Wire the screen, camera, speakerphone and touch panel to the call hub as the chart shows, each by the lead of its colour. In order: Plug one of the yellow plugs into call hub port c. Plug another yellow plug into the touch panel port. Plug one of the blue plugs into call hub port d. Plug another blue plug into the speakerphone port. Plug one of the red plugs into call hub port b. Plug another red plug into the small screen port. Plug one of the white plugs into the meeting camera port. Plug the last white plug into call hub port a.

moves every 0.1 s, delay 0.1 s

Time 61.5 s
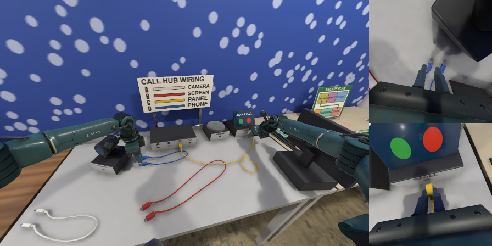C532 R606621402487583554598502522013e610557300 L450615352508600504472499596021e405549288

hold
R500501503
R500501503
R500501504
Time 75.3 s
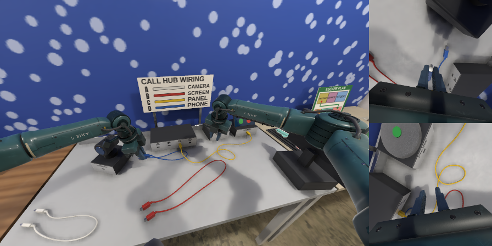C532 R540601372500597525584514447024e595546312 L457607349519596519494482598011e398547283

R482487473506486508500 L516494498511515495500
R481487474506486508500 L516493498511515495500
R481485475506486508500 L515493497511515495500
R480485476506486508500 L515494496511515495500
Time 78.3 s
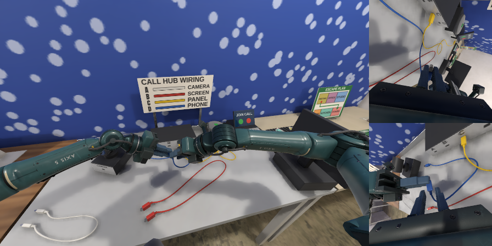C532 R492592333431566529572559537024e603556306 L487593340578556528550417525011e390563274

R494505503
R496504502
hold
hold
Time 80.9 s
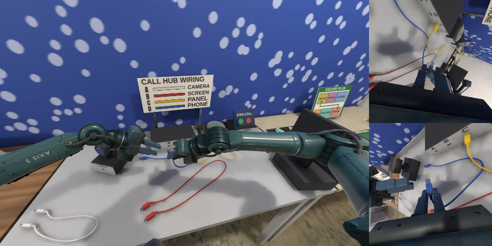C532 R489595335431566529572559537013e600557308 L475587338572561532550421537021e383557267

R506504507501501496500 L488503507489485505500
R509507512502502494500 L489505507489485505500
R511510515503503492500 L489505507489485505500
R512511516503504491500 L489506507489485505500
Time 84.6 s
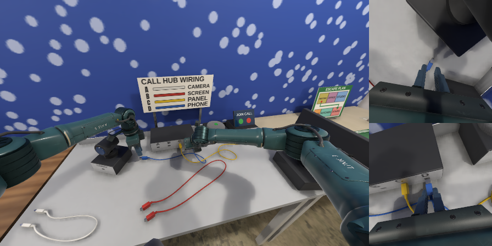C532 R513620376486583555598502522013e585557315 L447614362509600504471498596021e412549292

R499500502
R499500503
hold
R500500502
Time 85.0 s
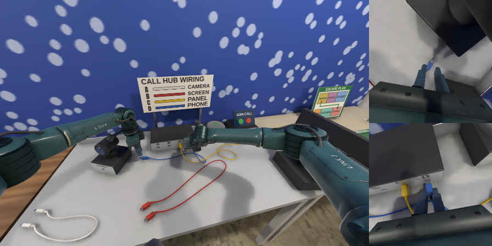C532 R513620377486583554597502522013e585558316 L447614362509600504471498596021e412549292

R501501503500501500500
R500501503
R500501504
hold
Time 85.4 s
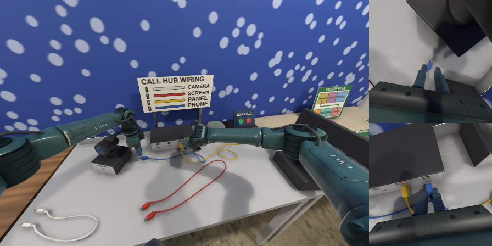C532 R513620378486583554598502522013e584558316 L447614362509600504471498596021e412549292

R501501504
hold
R501501504
hold
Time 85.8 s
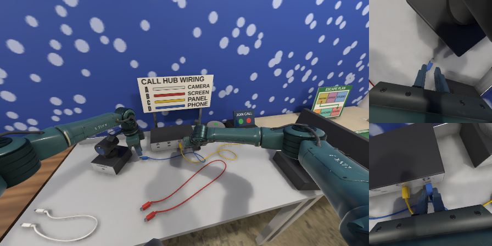C532 R513620378486583554598502522013e584558316 L447614362509600504471498596021e412549292

R501501505
R501501505
R501502506
R501501507
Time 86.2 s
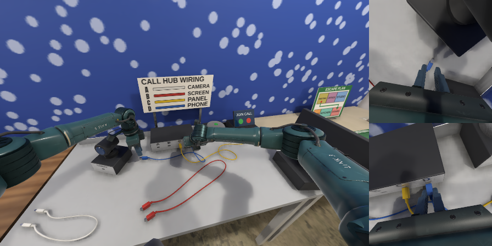C532 R512620379486583554598502522013e583558316 L447614362509600504471498596021e412549292

hold
R501501506
hold
hold
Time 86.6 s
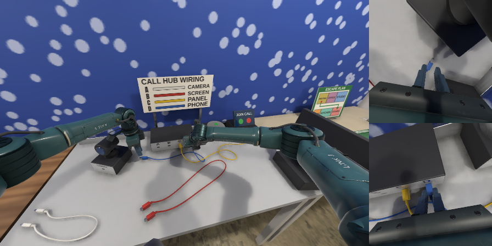C532 R512620380486583554598502522013e583558316 L447614362509600504471498596021e412549292

hold
R501501503
R501501501
hold
R502501500
R502501499
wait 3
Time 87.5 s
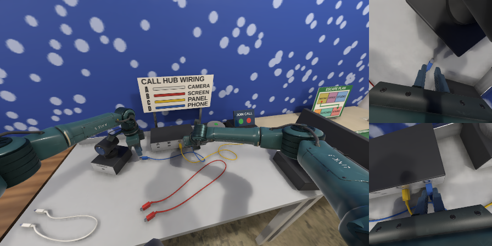C532 R512620379486582555598502522013e583558316 L447614362509600504471498596021e412549291

hold
hold
hold
R500500500500500500500
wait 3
R500500500500500500514
R500500500500500500510
hold
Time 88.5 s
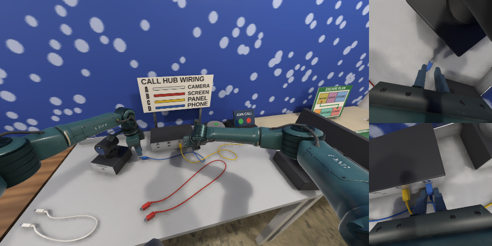C532 R512620379486582555598502522022e583558316 L447614362509600504471498596021e412549292

hold
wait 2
R502492494 L499502501500503500500
R504483487 L499505502500507500500
R505472480499500501500 L499509501500510500500
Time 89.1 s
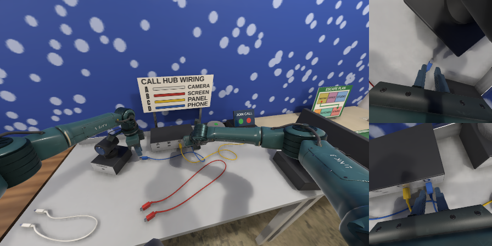C532 R513618378486582555598502522023e584557316 L447614362509600504473498596021e412549291

R505467473498499503500 L500512501500512500500
R504467466497497508500 L499515501500511500500
R503473460496495512500 L500516500500508500500
R502476458495494514500e535492479 L500514500500505501500
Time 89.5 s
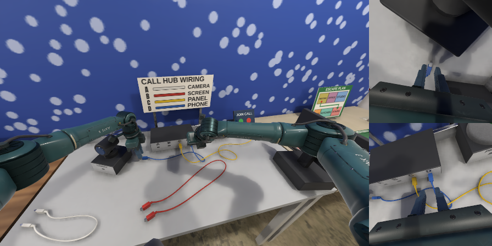C532 R515605365478583552596510525023e593553312 L447620362509600502489499599021e414552292

R501478458494493515500 L501511500
R501478458494493516500 L500509500
R502479458494494516500 L499506500
R503478459494494515500
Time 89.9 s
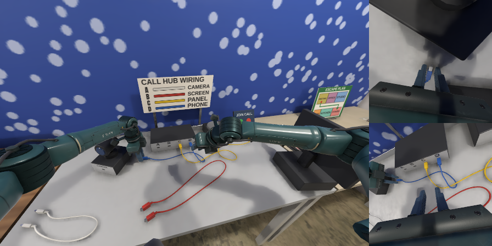C532 R515597348456579543589533532023e608551302 L447625362509600502492499600021e416555293

R504478461494493515500 L500501500
R502480465495494514500
R501484471496495512500
R500488478497496509500
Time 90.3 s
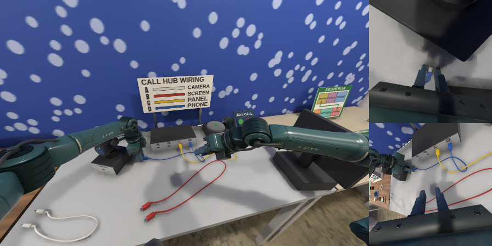C532 R516588332437571533578552536023e619549290 L447625362509600502492499600021e416556293

R500492486497497506500
R500496493
hold
hold
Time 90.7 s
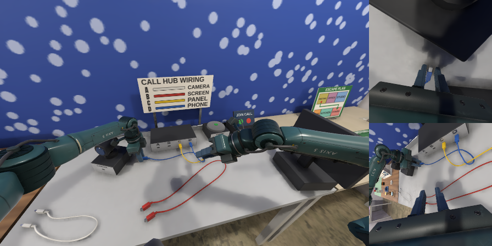C532 R517585327432567529573559536023e623548284 L447625362509600502492499600021e416556293

R500500500
hold
hold
hold
R501501499
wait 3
L500500500500500500479
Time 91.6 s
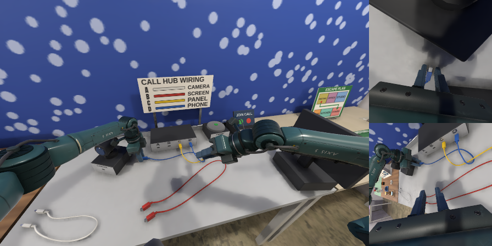C532 R517585327432567529572559536023e623548284 L447625362509600502492499600021e416556293

hold
hold
hold
hold
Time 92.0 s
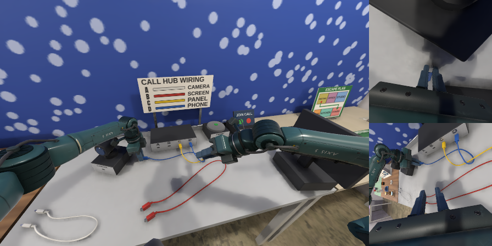C532 R517585327432567529573559536023e623548284 L447625362509600502492499600011e416556293

hold
R498500499 L501489497
R497500498 L502478493
R496499495 L506466488503503498500
R495499494 L512463483506507496500
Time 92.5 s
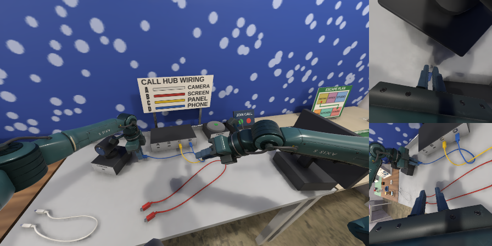C532 R516585326432567529573559536023e623548285 L448619360509600503492498600011e414553292

R494500494 L517469483509511495500
R494501495 L520479485510513494500
R494501495 L520487486510514493500
R493501496 L520489487511515493500
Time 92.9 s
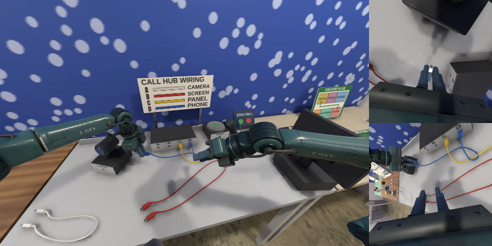C532 R514585324432567529573559536023e622549286 L455608353517597514508484598011e402547286

R492503496 L520491487511515493500
R493504498e496499507 L520492487511514493500
R493504499 L521492486511514493500
R493504500 L522492486511514494500
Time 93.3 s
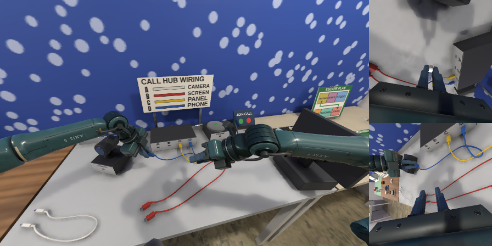C532 R511586323432567529572559536023e620548289 L463603347531592525525467591011e395547281

R493505500 L522492488511514494500
R494506501 L521494489511514493500
R494506501 L521495490511515493500
R495506502 L520496490511514494500e495506494
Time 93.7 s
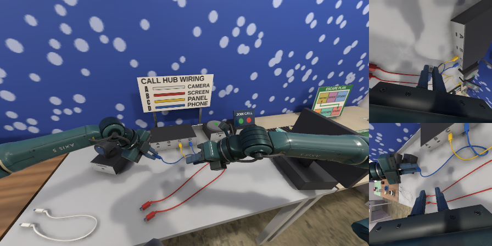C532 R508587323432567529573558536023e618549292 L472600342545584531539450577011e391550277

R494506503 L521495491511514494500
R494506503 L521496491511514493500
R494506502 L522498492511514493500
R494506502 L522498493511514493500
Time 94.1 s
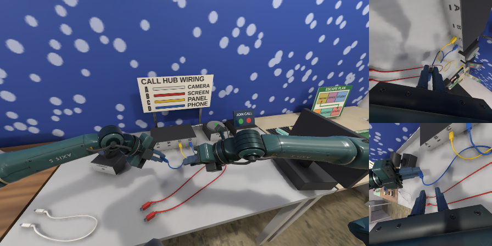C532 R505591324432567529572559536023e616551294 L481598338559573533548435559011e389554275

R495506502 L523498493512515494500
R495506502 L521499493511514494500
R495505502 L518499493510512494500
R496504502 L515499494508510495500
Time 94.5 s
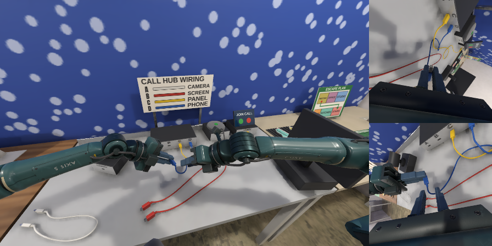C532 R503593325432567529572559536023e613553297 L490598335572562531551422536011e390560274

R497503502 L511499496506508496500
R498502501 L507499498504505497500
L503500499502503499500
hold
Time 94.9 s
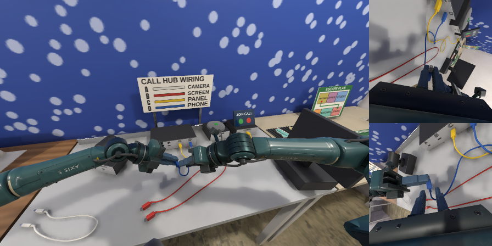C532 R502594325432567529572559536023e612554298 L494598333578556528550417525011e391564274

hold
R497502501
R494504502
R491507503
